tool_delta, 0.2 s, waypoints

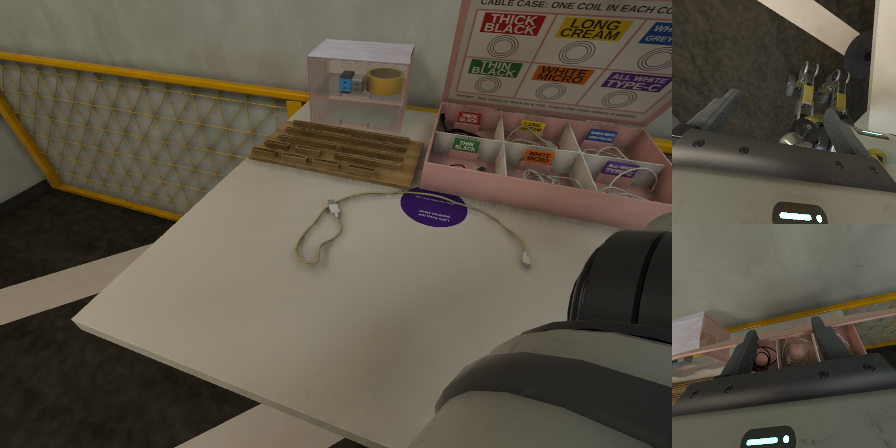R 399 41 555, 28 52 81, 94 0 -33, 70. L -377 -49 -147, 0 100 0, 76 0 65, 110. Base. Head -40 42. Camera 363, 0 67 74, 100 0 0

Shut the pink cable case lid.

R448500476500481500490 L499499500500500500500 B500500500
